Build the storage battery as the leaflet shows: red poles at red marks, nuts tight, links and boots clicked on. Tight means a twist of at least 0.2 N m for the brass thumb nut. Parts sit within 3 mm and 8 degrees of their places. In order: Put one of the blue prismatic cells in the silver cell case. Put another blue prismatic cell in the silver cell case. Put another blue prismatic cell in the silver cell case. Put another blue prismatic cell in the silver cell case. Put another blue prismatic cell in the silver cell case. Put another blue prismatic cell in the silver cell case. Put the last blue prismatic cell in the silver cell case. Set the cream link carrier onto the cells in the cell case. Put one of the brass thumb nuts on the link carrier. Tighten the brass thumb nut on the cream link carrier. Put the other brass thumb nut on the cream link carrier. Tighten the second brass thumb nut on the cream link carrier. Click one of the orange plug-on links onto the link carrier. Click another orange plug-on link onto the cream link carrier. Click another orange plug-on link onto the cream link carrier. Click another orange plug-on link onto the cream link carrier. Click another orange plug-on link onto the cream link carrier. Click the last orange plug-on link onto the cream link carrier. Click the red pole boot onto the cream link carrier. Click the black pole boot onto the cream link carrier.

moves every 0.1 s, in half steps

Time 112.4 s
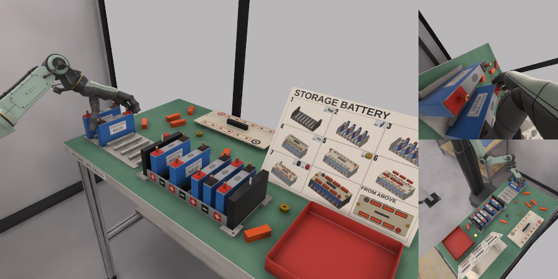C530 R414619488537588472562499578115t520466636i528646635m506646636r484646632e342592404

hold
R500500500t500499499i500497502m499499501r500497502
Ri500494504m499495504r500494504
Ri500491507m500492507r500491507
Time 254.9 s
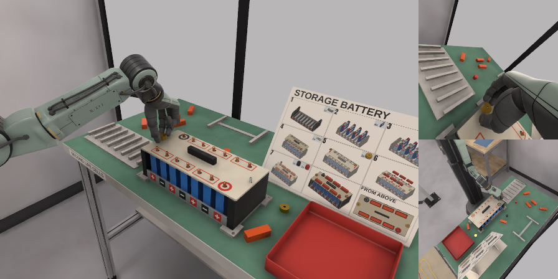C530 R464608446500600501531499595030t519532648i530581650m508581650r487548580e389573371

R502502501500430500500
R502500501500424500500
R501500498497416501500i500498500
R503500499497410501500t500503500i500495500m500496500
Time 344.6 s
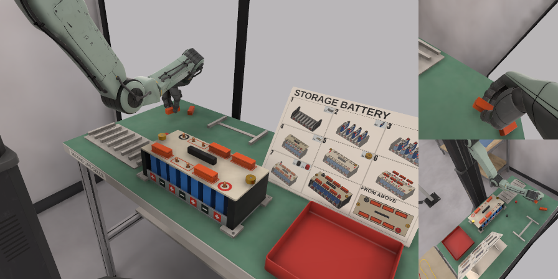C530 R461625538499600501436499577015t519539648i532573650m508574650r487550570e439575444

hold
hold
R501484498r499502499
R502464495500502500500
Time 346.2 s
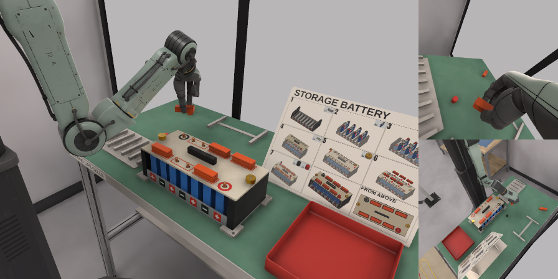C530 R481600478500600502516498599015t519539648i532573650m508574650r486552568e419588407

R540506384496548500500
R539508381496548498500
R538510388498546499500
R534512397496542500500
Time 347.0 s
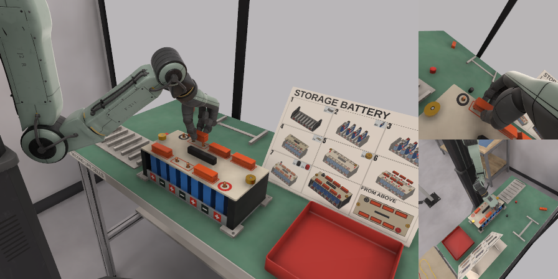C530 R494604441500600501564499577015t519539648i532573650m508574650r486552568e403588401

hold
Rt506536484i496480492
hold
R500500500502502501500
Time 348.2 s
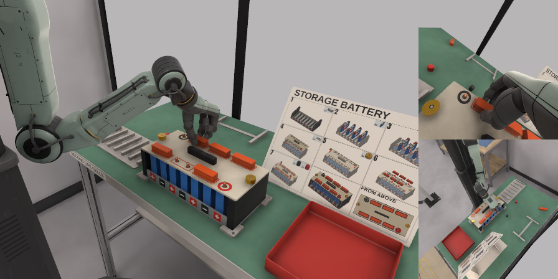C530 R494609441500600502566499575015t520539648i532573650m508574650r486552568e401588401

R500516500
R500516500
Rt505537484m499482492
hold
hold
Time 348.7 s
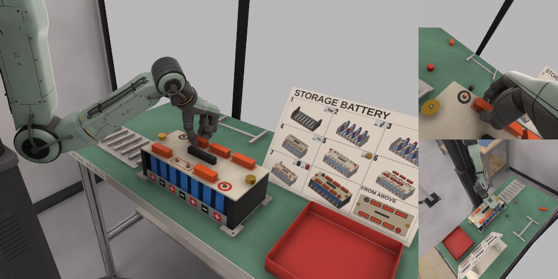C530 R494609441500600502566498575015t520539648i532573650m509574649r486552568e400588401

R500510500t502524492i497488496m498489496
R500506500t500504499i499498499m499498499
R500502500t500499500i500501500m500501500
R500498500i501500500m501500500
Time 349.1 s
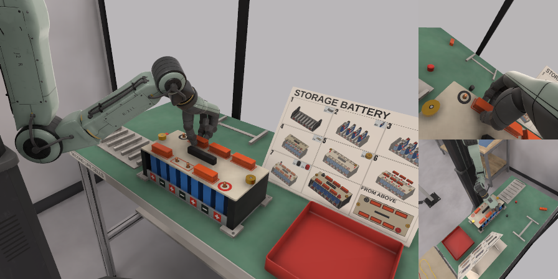C530 R494609441500600502566499575019t519537649i531575650m509575650r486552568e401588401

R500494500
R500490500t500503500i499499500m499499500r501496512
R500486500r501496511
R500488500i499498499
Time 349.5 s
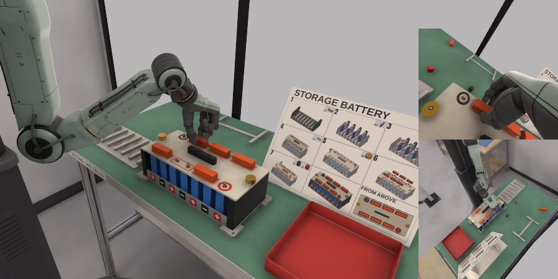C530 R494607441500600502566499575020t519536649i531575650m508575650r487548578e401588401

R500492500r500500501
hold
hold
hold
R498496499t500501500i500499500
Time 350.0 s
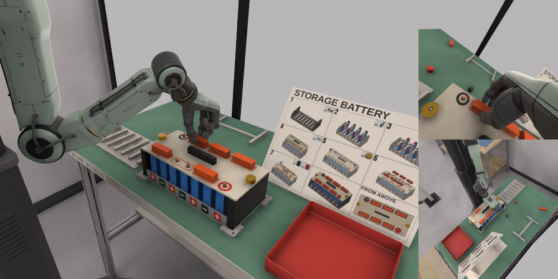C530 R494606441500600502566499575019t519536649i531575650m508575650r487548578e402588401

R498490499t501500500i500499500m500499500
R500480500t500499500i500501500m500501500
R500472500t500498500
R500472500t500496500i500504500m500504500r500500501
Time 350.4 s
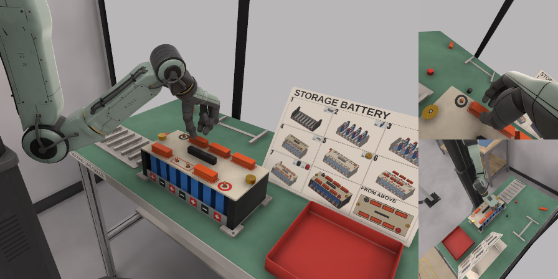C530 R494602441500600502566499575021t519536649i531575650m508576650r487548578e404588401

R500474500t500496500i500505500m500504500
R500484500r500500501
Rr500500501
hold
hold
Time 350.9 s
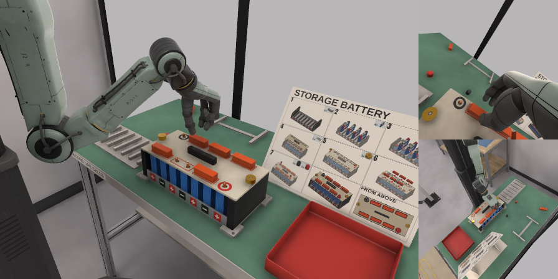C530 R494598441500600502566499575029t519532649i531580650m508580650r487548579e406588402

R499500517500504500500
R496500538500510500500m500501500
R492500556500514500500
R492500571500518500500
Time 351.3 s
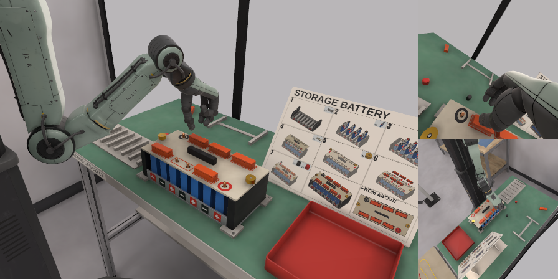C530 R493598450500600501572499569030t519532649i531580650m508581650r487548579e406588401

R491500577500520500500i500501500
R491500577501520498500
R490500579501520498500
R491498582502520501500t500499500m500501500
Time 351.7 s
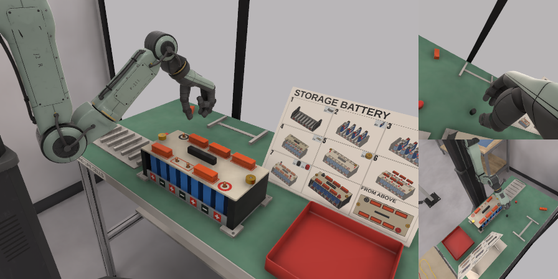C530 R491599465500600501581499558030t519532649i531581650m508581650r487548579e411588402

R491498588502520501500
R489500592501522498500t500501500i500499500m500499500
R486500602501524498500t500499500i500501500m500500499
R483498613502526501500t500501500i500499500m500499500
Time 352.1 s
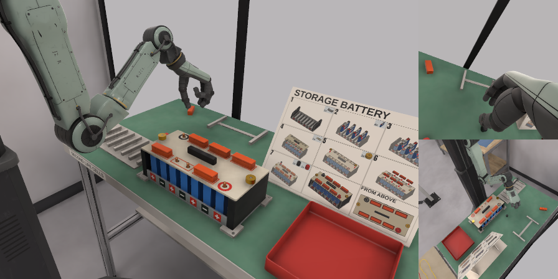C530 R489598486501600501590499543030t519532649i531581650m508581650r487548580e419588412

R483498620500530500500t500498500i500501500m500502500
R484500622500530500500t500501499i500499500m500499500
R484504620502528501500t500498500i500502500m500502500
R486508617502528501500
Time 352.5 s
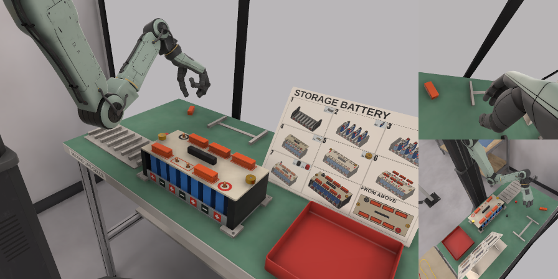C530 R486599513501600500598499521031t519531649i531581650m508581650r487548580e425583433

R488514609500526500500t500498500
R488520598500524500500
R490524590503522499500
R492530580503518499500
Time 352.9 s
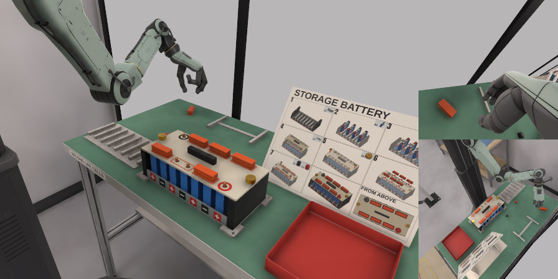C530 R483604538501600500600499499034t519529649i531583650m508583650r487548580e428573454

R492540567502516501500
R492546560502516501500
R495554548502512501500
R497564536502508501500
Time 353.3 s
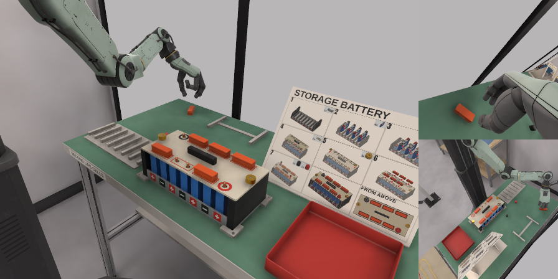C530 R482613550500600499599500489035t519529649i531583650m508583650r487548580e428564466

R498570528502506501500
R499558517503504499500
R500542504
R501524498
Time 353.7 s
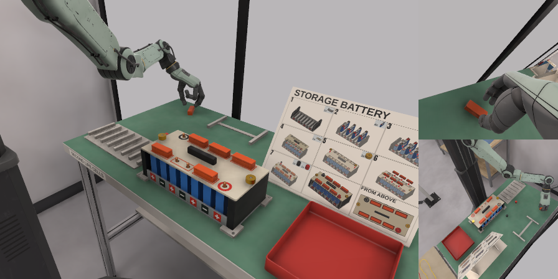C530 R481626554501600500599499486035t519529649i531583650m508583650r487548580e429560471

hold
hold
hold
hold
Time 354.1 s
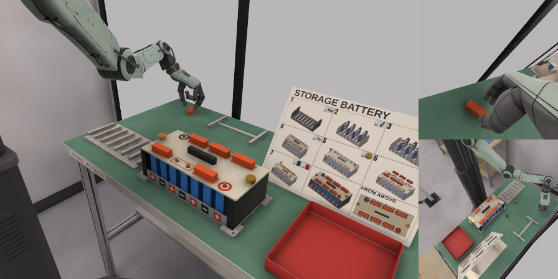C530 R481627554501600500599499486035t519529649i531583650m508583650r487548580e429560471

R500516509
R501532516499502502500t500501500i500499500m500499500
R502536514
R502532510t500502500i500498500m500498500
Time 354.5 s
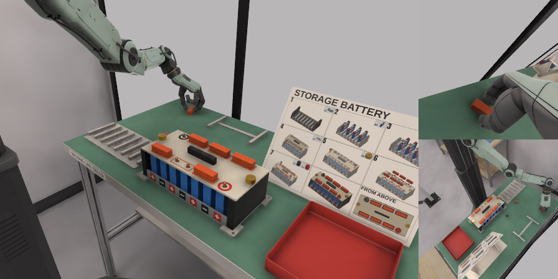C530 R482632556500600500599500485033t519530649i531582650m508582650r487548580e430555476

R501520503t500505500i500495500m500495500
R500506500t500509500i500492500m500492500
Rt500511500i500490500m500490500
Rt500504500i500494500m500494500
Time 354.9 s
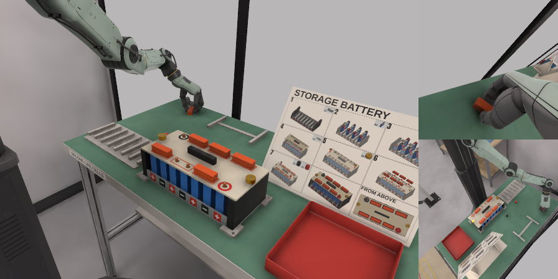C530 R482635557500600500599500485018t519537650i532574651m508575651r487548580e430554477

Rt501506498i499496499m500497498
Rt502521492i498491496m499491495r500501497
R498500499t504534486i497485494m499485492r500500496
R498494499t505537484i497482493m499483492
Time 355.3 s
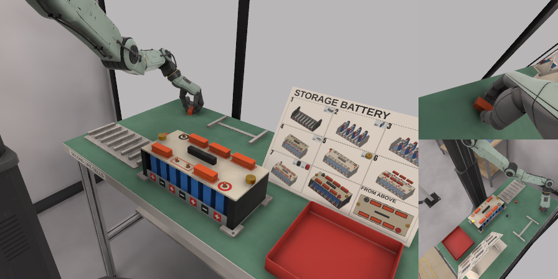C530 R482635557500600500599500485016t519539648i531574650m508574650r487549577e430554477

R500486500t505537484i497480492m499482491r500500497
R502478501r500500497
R501470498r500500497
R500464500r500501497
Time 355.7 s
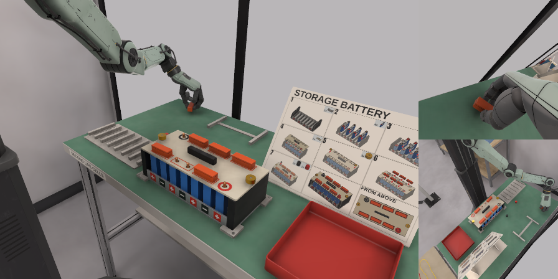C530 R482631557500600500599500485015t519539648i532573650m508574650r487549573e430556475

R500466500r500501497
R500472500
R500484500r500501497
hold
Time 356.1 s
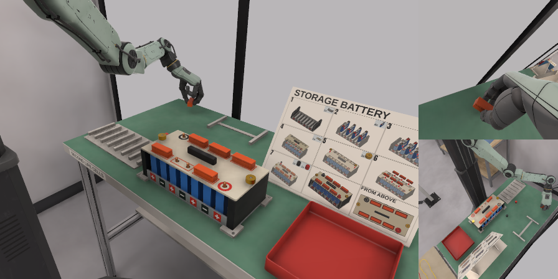C530 R482625557500600500599500485015t519539648i532573650m508574650r487550569e429557474

R500500500
Rr500501499
R500496500
R500482500
R501462498
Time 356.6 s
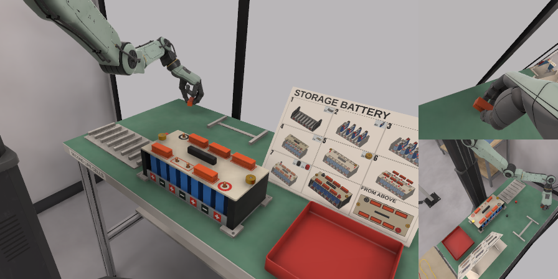C530 R482624557500600500599500485015t519539648i532573650m508574650r487551568e429557474

R502430495
R508404488
R520406472498498504500
R531420452498494505500
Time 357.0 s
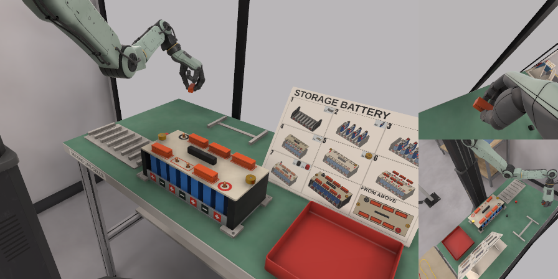C530 R484605554499600500599501486015t519539648i532573650m508574650r487551568e430559471

R542438433497492507500
R558462412496492509500
R566482398498490510500
R567494392498488510500
